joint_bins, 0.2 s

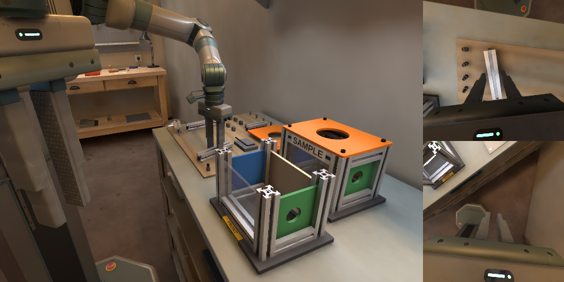R joints 75 57 -69 130 -91 102 -109, 467 -280 273, 0 0 -100, 0 -100 0, 20. L joints 64 64 -98 124 -118 71 -58, 422 336 40, 0 0 -100, -84 55 0, 44. Torso joints 865. Base. Camera 671 -416 422, -30 86 -41, 95 32 -3

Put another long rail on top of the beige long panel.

128 128 128 128 128 128 128 39 126 127 127 126 125 126 129 88 128 128 128 128
